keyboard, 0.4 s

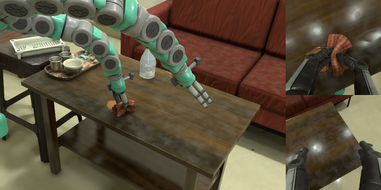R 226 660 1052, 49 82 30, 53 0 -85, 126, tips 0 -75 146, 12 74 146, -12 74 147. L -40 838 1209, 24 97 7, 48 -5 -88, 0, tips 0 14 145, 12 -4 147, -12 -2 146. Camera 859, 3 54 84, 100 -6 0

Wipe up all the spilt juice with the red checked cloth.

L> a12 w35
